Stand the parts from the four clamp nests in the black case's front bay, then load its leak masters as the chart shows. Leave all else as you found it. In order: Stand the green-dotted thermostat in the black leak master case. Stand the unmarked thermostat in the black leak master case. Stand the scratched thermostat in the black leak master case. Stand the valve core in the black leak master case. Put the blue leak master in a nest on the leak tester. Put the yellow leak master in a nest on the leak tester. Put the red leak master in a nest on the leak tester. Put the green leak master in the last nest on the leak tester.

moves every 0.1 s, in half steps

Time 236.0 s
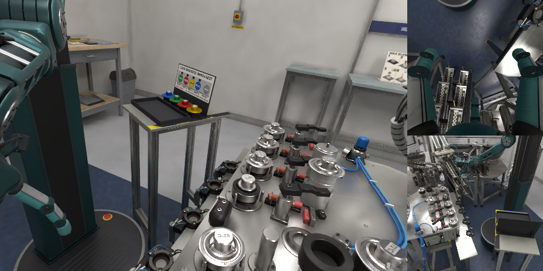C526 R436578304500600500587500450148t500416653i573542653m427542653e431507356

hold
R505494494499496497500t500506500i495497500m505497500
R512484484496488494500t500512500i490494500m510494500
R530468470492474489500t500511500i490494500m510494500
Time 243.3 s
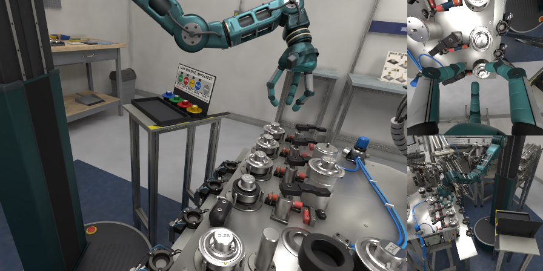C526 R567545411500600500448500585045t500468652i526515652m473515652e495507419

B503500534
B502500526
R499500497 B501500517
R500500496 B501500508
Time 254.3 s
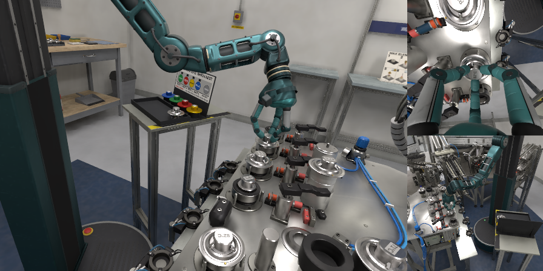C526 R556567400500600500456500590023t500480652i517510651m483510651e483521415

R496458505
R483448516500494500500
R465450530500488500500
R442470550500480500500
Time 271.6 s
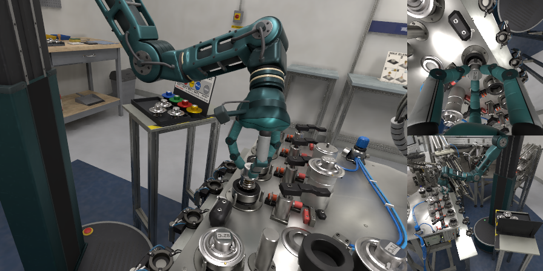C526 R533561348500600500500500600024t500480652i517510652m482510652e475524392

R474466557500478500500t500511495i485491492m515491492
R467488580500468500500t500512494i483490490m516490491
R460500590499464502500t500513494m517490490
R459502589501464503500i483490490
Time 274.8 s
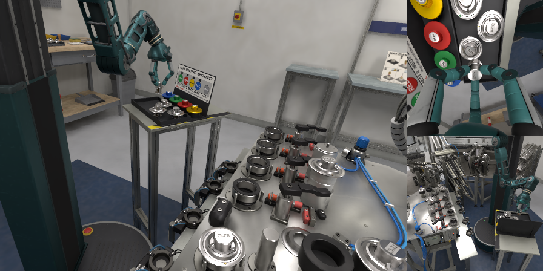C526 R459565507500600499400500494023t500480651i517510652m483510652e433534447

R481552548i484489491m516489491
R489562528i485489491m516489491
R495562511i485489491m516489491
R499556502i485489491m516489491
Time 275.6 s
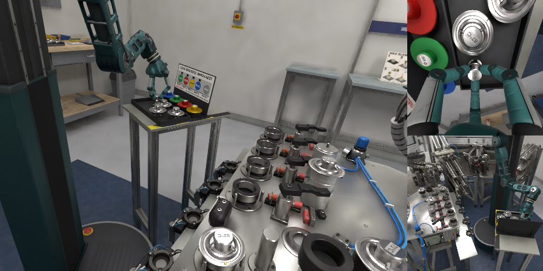C526 R456582514500600500400500492023t500480651i517510652m483510652e431534448

R500500500t500513494i485489491m516488491
Ri485489491m516488491
Rt500510496i488492494m512491494
R498500499t500503499i496497498m504497498
Rt500499500i501500500m499500500
Rt500499500i501501500
R500496500t500498500i501501500m499501500
R500480500t500498500i502501500m498501500
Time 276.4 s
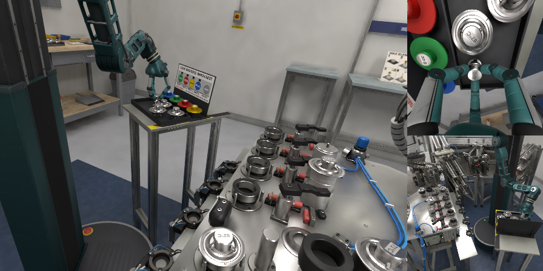C526 R455582514500600500400500492027t500478652i518511652m481511652e431534448

R502460501t500494500i506503500m495503500
R506452510500506500500t500492500i508504500m493504500
R511456519500512500500t500494500
R516474530500522500500
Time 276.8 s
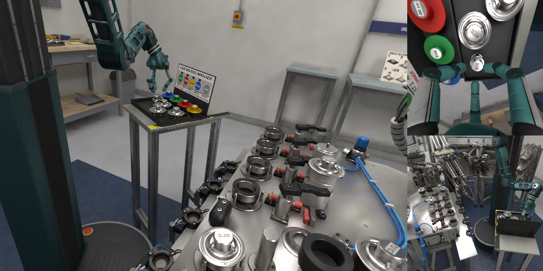C526 R457573516500600500400500496042t500470652i525514652m475515652e432532452

R521492539500530500500
R525500544500534500500
R526502546500534500500
R526502546500534500500
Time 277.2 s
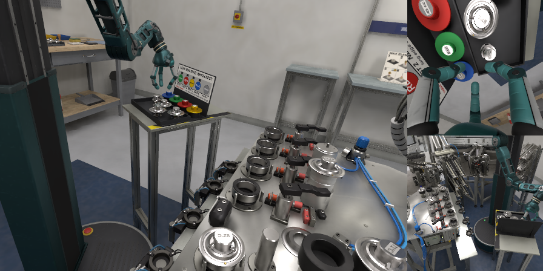C526 R462572525500600500402500520044t500470652i526515652m473515652e435524464

R525504544500532500500
R524514537500524500500
R521528530501516498500
R514536518
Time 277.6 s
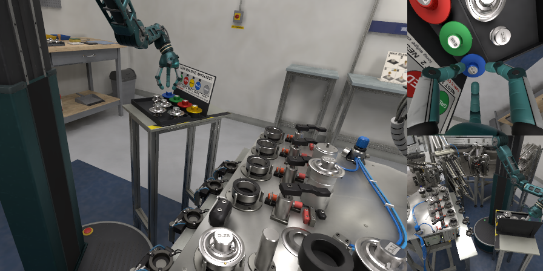C526 R467576534500600499407500538045t500470652i526515652m473515652e439514475

R507538508500502500500
R503528504
R499516502
R499508502
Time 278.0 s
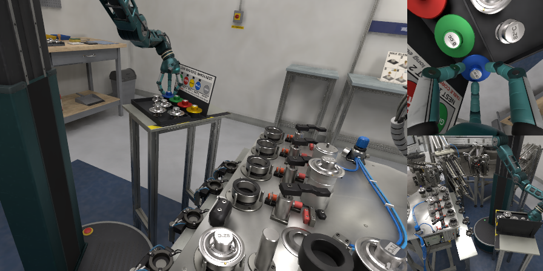C526 R468582535500600499408500539045t500470652i526515652m473515652e440511478

hold
R500500500
hold
Rt500501500i498499500m502499500
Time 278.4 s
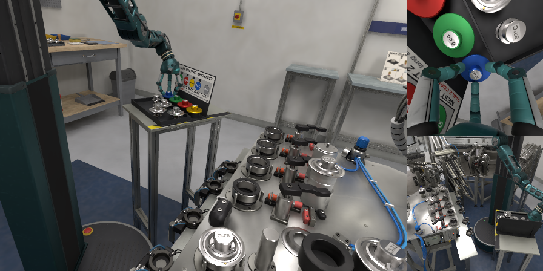C526 R467582535500600499408500539045t500470652i526515652m473515652e440510478

Rt500507500i493496500m507496500
Rt500511500i490494500m510494500
Rt500511500i491495500m510494500
Rt500502499i496498498m504498498
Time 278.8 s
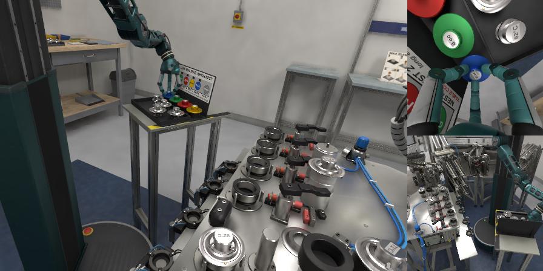C526 R467582535500600499408500538026t500479652i519511653m482511653e440511478

Rt500506496i489493494m510494494
Rt500512493i482490489m516491490
Rt500513494m516491491
Rm515491492
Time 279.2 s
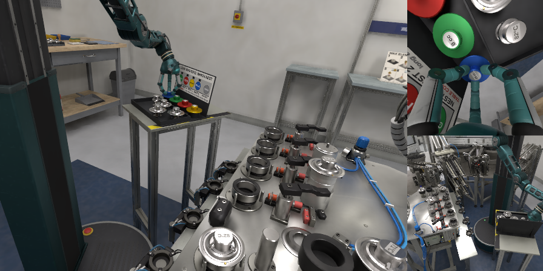C526 R467583535500600499408500539023t500480651i517510651m483510651e440511478

R500496500
R500490500
R499474497
R500456496
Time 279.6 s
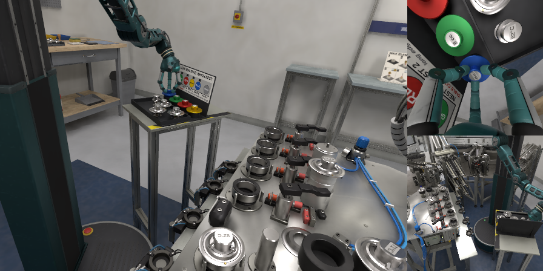C526 R467579535500600500408500539023t500480651i517510651m483510651e439511478

R502440492
R507434481t500514494i482489490m517490491
R523448453t500516493i479487488m519488489
R542468425t500518491i477486485m521487486
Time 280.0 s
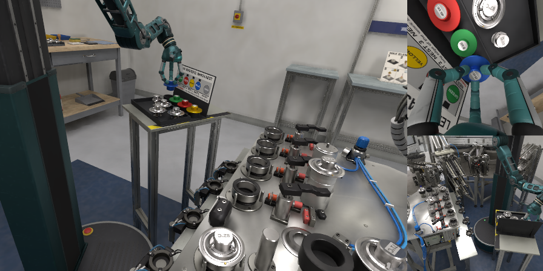C526 R471567528500600500408500538022t500480651i517510651m484509651e440517472

R550480407i477486486m521487487
R555482402i477486486m521487487
R555484402i478486486m521487487
R555486407
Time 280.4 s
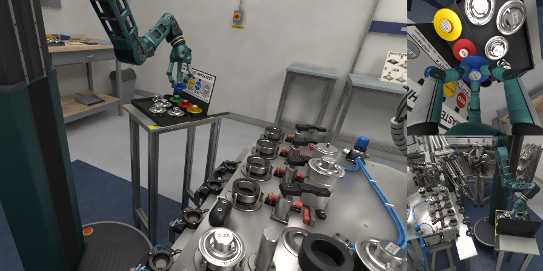C526 R483563507500600500408500539022t500480651i517510651m484509651e444527457

R557486406500502500500
R562488406500504500500i478486486m521487487
R560490405498506499500i478486486m521487487
R557492407498506499500i478486486m521487487
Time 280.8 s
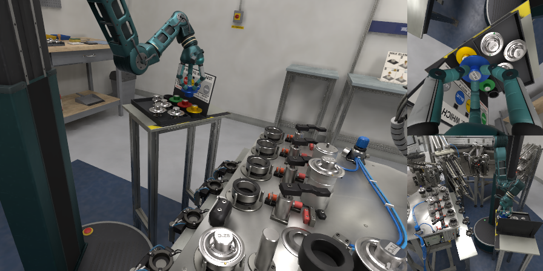C526 R495561487500600500409500541022t500480651i517510651m484509651e447533446

R552492408498506499500i478486486m521487487
R551492405498508499500i478486486m521487487
R549494399498510499500i478485486m521487487
R549496395500512500500i478485486m521487487
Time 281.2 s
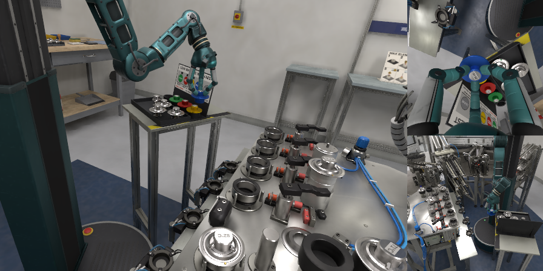C526 R506560466500600500412500547022t500480651i517510651m484509651e450535436

R547496396501514498500i478485486m521487487
R543494399499514497500i478485486m521486487
R539494399498516499500i478485486m521486487
R536492400498520499500i478485486m520486487
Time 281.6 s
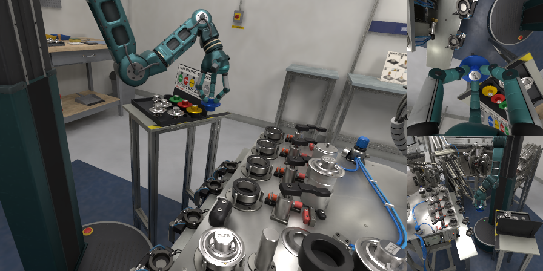C526 R516559444500600500418500557022t500480651i517510651m484509651e452537428

R531492397498522499500i478485486m520486487
R528494398498524499500i478485486m520486487
R527494395498524499500i479485486m520486487
R526492392498524499500i479485486m520486487
